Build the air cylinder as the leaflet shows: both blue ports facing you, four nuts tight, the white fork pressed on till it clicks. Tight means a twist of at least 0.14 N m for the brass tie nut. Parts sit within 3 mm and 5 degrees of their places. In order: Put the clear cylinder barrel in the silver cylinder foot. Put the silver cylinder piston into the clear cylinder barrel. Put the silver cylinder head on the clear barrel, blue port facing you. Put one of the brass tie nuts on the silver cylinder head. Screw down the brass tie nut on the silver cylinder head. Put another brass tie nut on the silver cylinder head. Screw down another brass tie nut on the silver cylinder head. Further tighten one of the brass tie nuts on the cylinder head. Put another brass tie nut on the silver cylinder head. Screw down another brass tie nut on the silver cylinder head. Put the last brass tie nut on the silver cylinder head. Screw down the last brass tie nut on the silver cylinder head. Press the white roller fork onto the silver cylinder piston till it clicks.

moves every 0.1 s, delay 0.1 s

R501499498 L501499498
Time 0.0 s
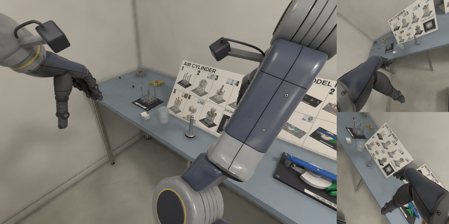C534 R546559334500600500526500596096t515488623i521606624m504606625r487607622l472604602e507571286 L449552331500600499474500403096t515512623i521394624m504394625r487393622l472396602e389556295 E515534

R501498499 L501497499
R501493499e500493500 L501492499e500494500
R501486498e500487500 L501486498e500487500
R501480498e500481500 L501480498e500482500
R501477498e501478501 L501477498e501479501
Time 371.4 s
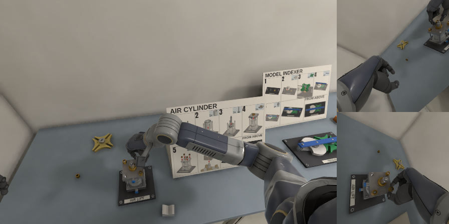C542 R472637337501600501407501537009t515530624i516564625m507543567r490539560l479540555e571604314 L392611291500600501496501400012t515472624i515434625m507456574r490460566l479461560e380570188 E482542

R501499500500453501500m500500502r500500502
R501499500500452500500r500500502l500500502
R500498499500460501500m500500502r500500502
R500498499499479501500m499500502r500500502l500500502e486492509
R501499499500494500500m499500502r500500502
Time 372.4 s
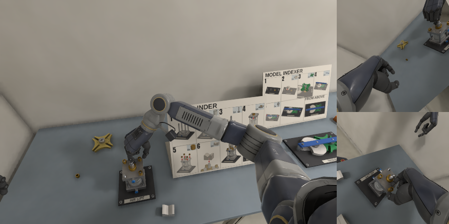C542 R472636337500600500413500451010t515529624i515565625m506543574r490540566l479540559e563595322 L392610291500600500496500400012t515472624i515434625m507456574r490460566l479461560e380570188 E482542

R501500499500501500500i500496500
R501500499500502500500t499504500i500496500
R501500499500504500500t500503500i501496500
R501500499500513500500t500506498i501493498
R501500499500525500500t502517494i503483493m500500497r500500498l500500498
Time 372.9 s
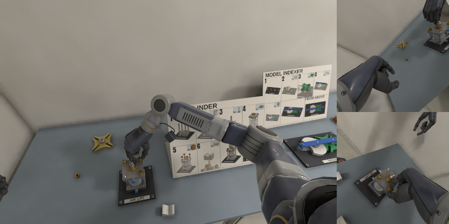C542 R472636337500600500410500456003t515534624i516560625m506544574r490540566l479540559e563596322 L392610291500600500496500400012t515472624i515434625m507456574r490460566l479461560e380570188 E482542

R502500499500536500500t503527488i504474487r500500497
R502499499500544500500t504528487i505474487m500500497l500500497e516518482
R502499499500548500500t505529487i505473486m500500497r500500497
R501499499501548500500t507527488m500500497r500500497l501501498
R501499500501549500500i504474487m500500497l501501498
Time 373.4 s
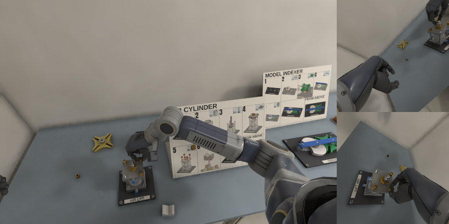C542 R472637337500600500407500537000t511537623i516558624m506544569r490540562l479540556e571605314 L392611291500600500496500400012t515472624i515434625m507456574r490460566l479461560e380570188 E482542

R501499501500552500500t509525489i505475488m500500497r500500497l501501498
R502499500500552500500t508523490i504478490m500500497l500500498
R502499500501551500500t508522491i504479491m500500497r500501497l500500498e461509504
R502499500501546499500t506521492i504480492m500500497l500500498e459501508
R501499500500540499500t504520492i503481492m500500497
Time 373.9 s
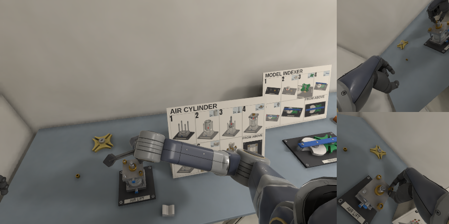C542 R472637337499600500467500594000t515536623i516558625m506544566r491540558l479541553e558612313 L392611291500600500496500400012t515472624i515434625m507456574r490460566l479461560e380570188 E482542

R501499499500529500500t503519493m500501498r499501498l500501499
R500499499500514500500t504518493i499483492l500501499
R502499499t504517494i503484494m500501499r499501499
Ri503485494r500502499
hold
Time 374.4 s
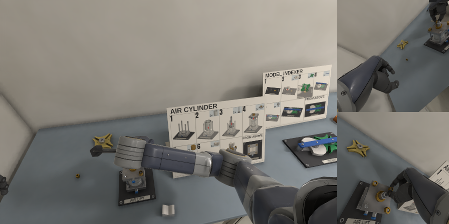C542 R472637337499600500501500600001t516535624i516558625m506545563r490542556l478542551e546612313 L392611291500600500496500400012t515472624i515434625m507456574r490460566l479461560e381570188 E482542

hold
hold
Ri502483493
R501499499
hold
hold
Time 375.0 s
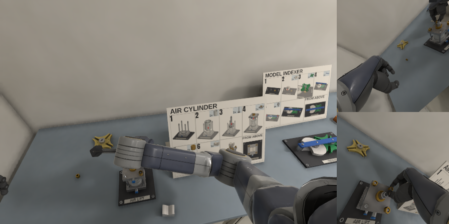C542 R472637337500600500501500600001t516536624i516558625m506545562r490543556l478542551e546612314 L392611291500600500496500400012t515472624i515434625m507456574r490460566l479461560e380570188 E482542

R501498499500499500500t501509497i501491497
R501499499500495500500t499500500i500499500e504496503
R501499499500478500500t500498500i500501500e522496503
R501499499500460500500t500497500i499503500
R502499499500451500500t501497500i500503500e546494497
R502499499500448500500
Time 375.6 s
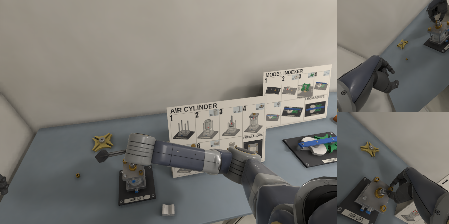C542 R472636337500600500469500595005t516533624i515561625m506545562r490543556l478542551e555611314 L392610291500600501496501400012t515472624i515434625m507456574r490460566l479461560e381570188 E482542

R501500499500449501500
R501500499499450501500t500499500m500500501e527481504
R501499500499451501500t499498500i500501500m500500502r500499502l500498504
R501499500500452501500m500499507r500498506l500499503
R501499500500452501500i500501500m500500505r500498506
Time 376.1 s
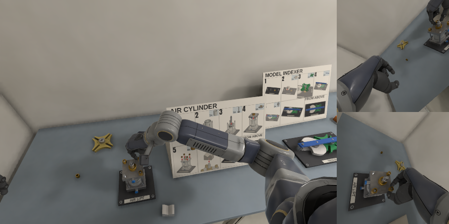C542 R472637337501600500405501530008t517531624i516563625m506545563r490543556l478541552e571602316 L392610291500600501496501400012t515472624i515434625m507456574r490460566l479461560e380570188 E482542

R500499499499452501500t499499500i499501500m500497505r500499503l501499504
R500499499499464501500m500499504r500500502
R500499499500483501500m500499505r500500502l500499504
R501499499m500501504l500500502
Rm500500502r500500502l500500502
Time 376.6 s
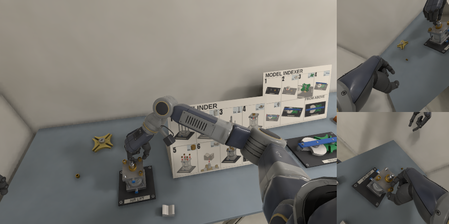C542 R472636337500600500407500463010t515529624i515565625m507543571r490541563l479539557e566597321 L392611291500600500496500400012t515472624i515434625m507456574r490460566l479461560e381570188 E482542

Ri500499500m500501502r500499503
Rt500504500i501495500
hold
R501500499500501500500i501494500
R501500499500503500500t500503501i500497500
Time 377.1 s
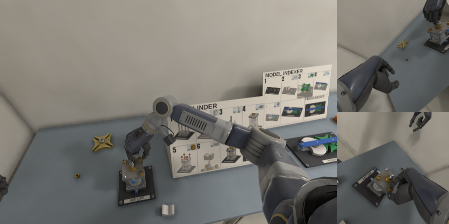C542 R472636337500600500407500463005t515532624i516560626m507544574r490540566l479539559e566597321 L392610291500600500496500400012t515472624i515434625m507456574r490460566l479461560e380570188 E482542

R501500499500510500500t500503501
R502500499500521500500t500506498i501492497m500500499r500500499e513502494
R502500499500533500500t501517493i503481492m500500497r500500497l500500498e515510488
R502500499500542500500t503521491i504478490l501500497e509521483
R501499499500547500500t503514495i503483494m500500497r500500497
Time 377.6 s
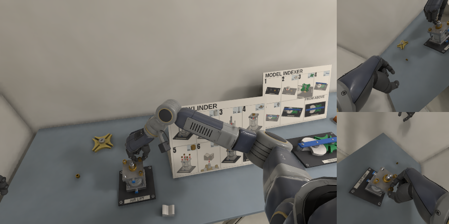C542 R472637337500600500400500493002t514534624i516558625m507544574r490540565l479539559e570600318 L392611291500600500496500400012t515472624i515434625m507456574r490460566l479461560e380570188 E482542

R501499499500549500500t503517494i503480492m500500497r500500497l501501497
R501499499500550500500t504518493i503479491m500500497r500500497
R501499499501551500500t503517494i504480492m500500497r500500497l500500498
R502499499501551499500t503515495i503482493m500500497r500500497l500500498
R502499499500550499500i503483494m500500497l500500498e458505506
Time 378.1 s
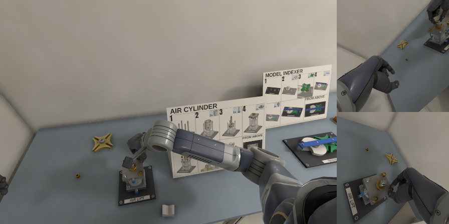C542 R472637337499600500434500575001t515535624i516558625m507544569r490540561l479540555e565610312 L392610291500600500496500400012t515472624i515434625m507456574r490460566l479461560e380570188 E482542

R502499499500547499500t502513495i502484494m500500497r500501498l500501498e457498509
R502499499501541499500t502512496i503485495m500500497r500501498l500501498
R502499498501531499500t501511496i502487495m500500497
R502499498500516499500t501510497i502488496r499501499l500501499
Ri501488496m500501498l500501499
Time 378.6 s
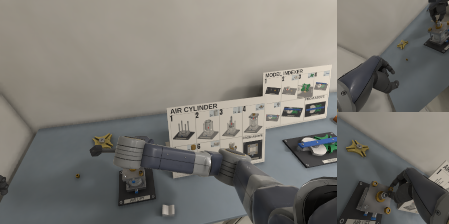C542 R472636337499600501507500600002t515534624i516558626m507544564r491540557l478541552e545612314 L392611291500600500496500400012t515472624i515434625m507456574r490460566l479461560e381570188 E482542

Rt501509497i502489496r499501499
Rr500502499
Rt500505499i501493498r500501500
R501499498500499500500t500501500i500499500m500499500r500499500
R501499498500491500500t500499500i500501500
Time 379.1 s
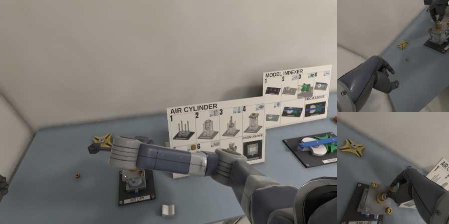C542 R472636337500600500511500599003t516534624i516558626m507545562r490542556l478542551e543612314 L392611291500600500496500400012t515472624i515434625m507456574r490460566l479461560e381570188 E482542

R501500499499472500500t500498500i500502500e528497502
R502500499499456500500t500496500i500503500
R502500499500450500500t500495500i499505499m500500502r500500502l500499501e548493498
R501500499500449501500t500497500i499505499m500499505r500501504l501498503
R501499500500449501500m500497505r500499505l501498506
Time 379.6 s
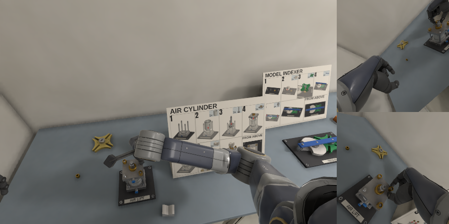C542 R472637337501600500448501585009t515530624i515563626m507544564r490541557l478541551e559610314 L392611291500600501496501400012t515472624i515434625m507456574r490460566l479461560e380570188 E482542

R501498500500457501500i500501500m499499507l501498504e528485502
R501498501500476501500r500500502l500500502
Rm500500504r500500502l500500502
R501499499500499501500m500500502r500500502l500500502
Rm500500502r500499503
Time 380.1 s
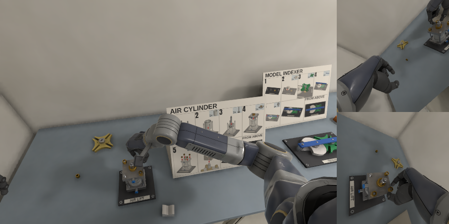C542 R472637337500600500413500550010t515529624i515566625m506542572r490540563l478539557e570605314 L392611291500600500496500400012t515472624i515434625m507456574r490460566l479461560e380570188 E482542

Rt499504500i500495500m500501503r500500503l500500502
Rm500501502
R501500500500501500500i500495500
R501500500500502500500t500503500i500496500
R501499499500505500500t501500500i500498500
